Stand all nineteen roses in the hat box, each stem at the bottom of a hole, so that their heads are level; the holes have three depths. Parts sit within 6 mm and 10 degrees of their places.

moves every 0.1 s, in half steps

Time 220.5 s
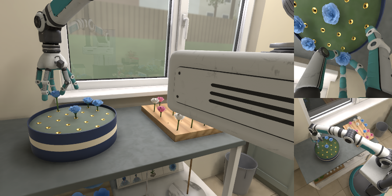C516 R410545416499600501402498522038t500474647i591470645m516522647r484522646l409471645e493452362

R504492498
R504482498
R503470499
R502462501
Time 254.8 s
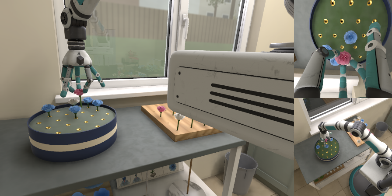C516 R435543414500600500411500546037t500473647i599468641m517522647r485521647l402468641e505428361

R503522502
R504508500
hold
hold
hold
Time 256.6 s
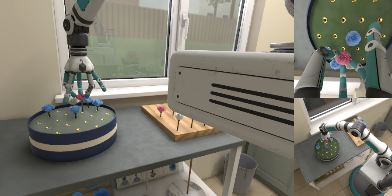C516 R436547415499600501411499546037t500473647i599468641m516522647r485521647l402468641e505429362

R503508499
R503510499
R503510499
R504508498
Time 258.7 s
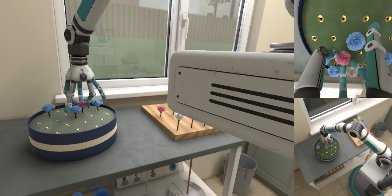C516 R436555415499600501411499546037t500473646i597468642m517522646r485521647l405469642e503433363

Rl505502503
hold
Rt500506498i501499499m497495498r502497499l503501501
Rt500502499i499500501m499498499r501499499l499499499
Rt500499500m500501500r500501500l497499498
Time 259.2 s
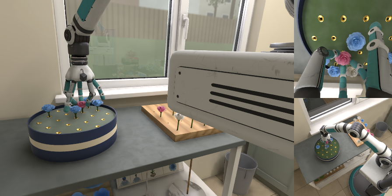C516 R436555415499600501411499546038t500473647i599468640m517522646r485521647l410471645e503433363

hold
Rt500499500m501501500r499501500
Rt500499500r499501500
Rt500497500m502502500r498502500
Rt500497500m502503500r498503500
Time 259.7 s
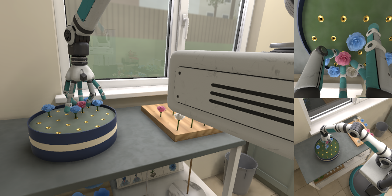C516 R436555415499600501411499546043t500470647i597469642m518524646r484523647l407470643e503433363

Ri506498496r497504500l493498496
Ri505498496m500501500l487496492
Rt500499500i510497492l485495490
Ri507498494r499500500l488496491
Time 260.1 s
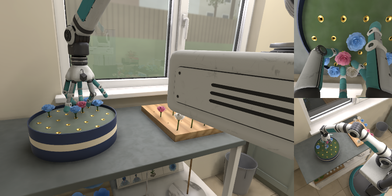C516 R436555415499600501411499546048t500468647i600467640m519526646r481527647l394466635e503433363

Ri512496490l492497494
Ri512496490l495498496
hold
R503496499
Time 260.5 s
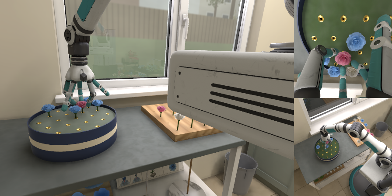C516 R436555415499600501411499546048t500468647i611464631m519526646r481526647l388463630e503433363

R504488500
R504480500
R504470500l500500499
R503462499
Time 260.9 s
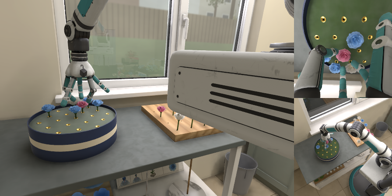C516 R436551415499600501411499546048t500468647i613463629m519526646r481526647l389464631e504431363

R504450500l499500499
R509444501t500499500m501501500r500501500l496499496
R530446509t500497500m502503500r498503500l496499496
R553456517t500497500
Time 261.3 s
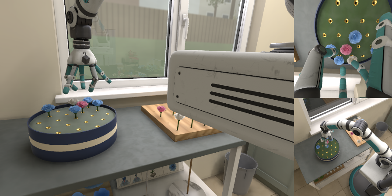C516 R440540416499600502411498546052t500466647i613463629m520527646r480528647l389464631e508424361

R574474521l497499497
R588492525t500499500l498499498
R593498528
R593498528l497499497
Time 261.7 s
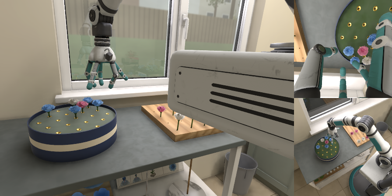C516 R459538422499600501411498546055t500464647i613463629m521529646r479529647l389464631e517416362

R592498530502500501500
R591500531
R592500530
R592500530
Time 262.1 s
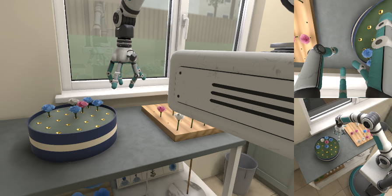C516 R479538429498600502411497546055t500464647i613463629m521529646r479529647l389464631e527411364

R592500530
R593500528
R595500526
R593498525
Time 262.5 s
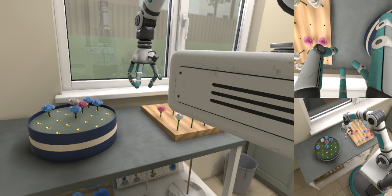C516 R499538435498600502411497546055t500464647i613463629m521529646r479529647l389464631e536408367

R593500525
R589504528
R580520527
R568540524502502501500
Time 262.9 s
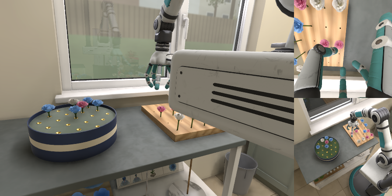C516 R517542442498600502411497546055t500464647i613463629m521529646r479529647l389464631e544408370

R538560514
R511572505
R498572499
R499564497
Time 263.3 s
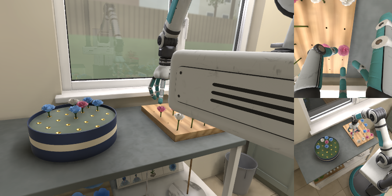C516 R520557443497600502412497547055t500464647i613463629m521529646r479529647l389464631e544416378

R501550498
R500540500
R500530500
R499522497
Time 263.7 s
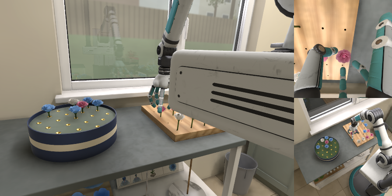C516 R520566443497600502412497547055t500464647i613463629m521529646r479529647l389464631e542422383

R501510498
R501502498
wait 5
R499498497
hold
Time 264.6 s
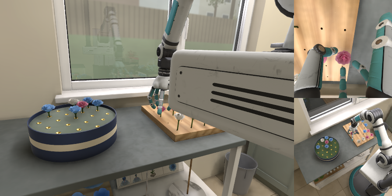C516 R520567443497600503412497547055t500464647i613463629m521529646r479529647l389464631e542423383

hold
hold
R501502498t500503500m498498500r502497500l499499499
R501504498t500507500m496495500r504494500
Rt500510500m495492500r506492500
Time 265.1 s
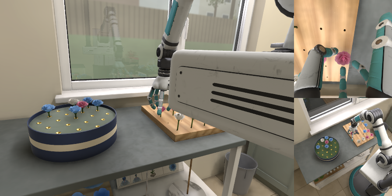C516 R519568443497600503412497547050t500467647i613463629m519527647r480527647l388463630e541423384

Rt500505500l499500499
Rt500504499i499500501m498497499r503496499l500501500
Rt500507496i496501504m496495497r504495497l504502503
Rt500508497i492502507l506502505
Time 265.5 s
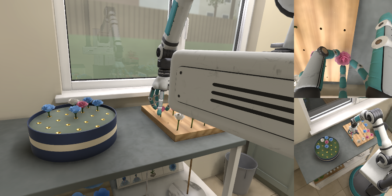C516 R519568443497600503412497547038t500473646i612464630m517522646r484522647l391465632e541423384

Rl507502505
Ri493502506l504501503
R502490497i494502505l502501501
R502478497i495502504m497495498
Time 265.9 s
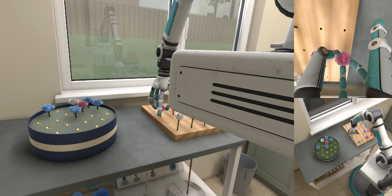C516 R520567443497600503412497547038t500473646i604466637m516522646r484522646l401468641e542422383

R502464497
R504454498l498499498
R503444499
R501436498
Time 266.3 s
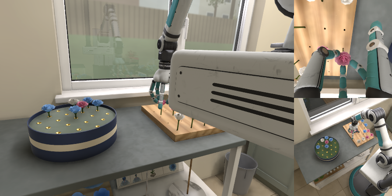C516 R520558443497600503412496547038t500473646i601467640m516522646r484522646l405469643e543417379

R493426496
R481420493
R455436486
R430460480498500499500
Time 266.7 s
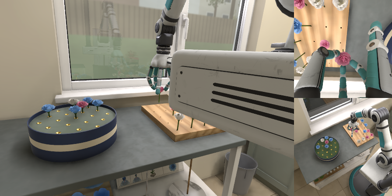C516 R515542441497600503412496547038t500473646i600467640m516522646r484522646l405469643e544409371

R415478477
R412484478
R413488481
R410490481
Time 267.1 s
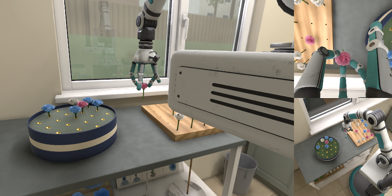C516 R495538436498600502412498547038t500473646i600467640m516522646r484522646l405469643e535409368

R408490480498500499500
R409488476
R411484477
R412482478
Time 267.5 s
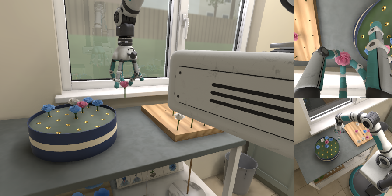C516 R475536431499600501412499547038t500473646i600467640m516522646r484522646l405469643e526413366

R415484477
R415484477
R413486476
R412486478
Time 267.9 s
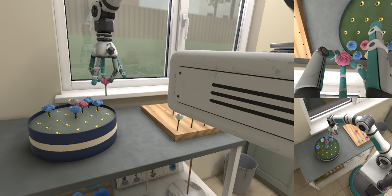C516 R455533426499600501412499547038t500473646i600467640m516522646r484522646l405469643e517417363

R416486480497500501500
R417486481
R416486480
R413486481
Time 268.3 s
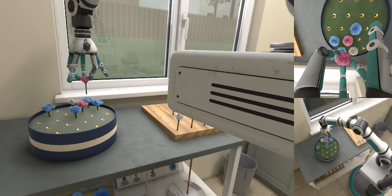C516 R435530422500600500412500547038t500473646i600467640m516522646r484522646l405469643e508426363

R412486478500498500500
R415488477
R420500481t500507497i499500501r502496499
R430516484
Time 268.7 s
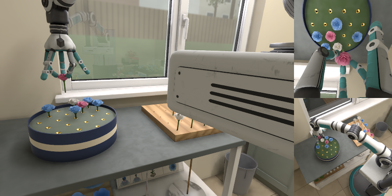C516 R416529417500600500411500546038t500473646i600467640m516522646r484522646l405469643e498440362

R455538488
R481554493
R495554497499500502500
R501544498
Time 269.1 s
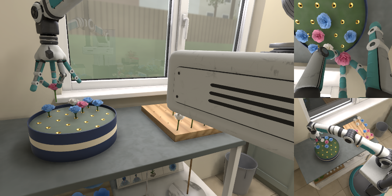C516 R409539416500600500411501546038t500474646i599467640m516522646r484522647l405469643e493453362

R504532500
R504522500
hold
R504502498
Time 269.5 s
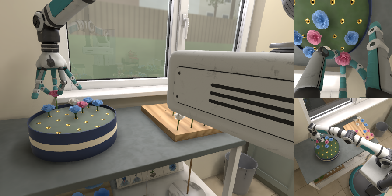C516 R409545416500600500411500546038t500474646i599467640m516522646r484522647l405469643e492456363

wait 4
R504496500
hold
R506496499
hold
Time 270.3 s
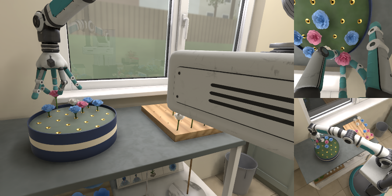C516 R409545416500600500411500546038t500474646i599467640m516522646r484522647l405469643e493455363

Rm498495498r503495497
hold
R504500500503500499500
R505504503
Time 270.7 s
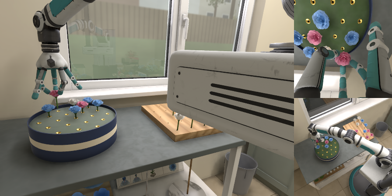C516 R409545416500600500411500546038t500474646i599467640m516522646r484522646l405469643e493455362

R505506503504500500500
R505506503
R503506499r503496499
R503508499
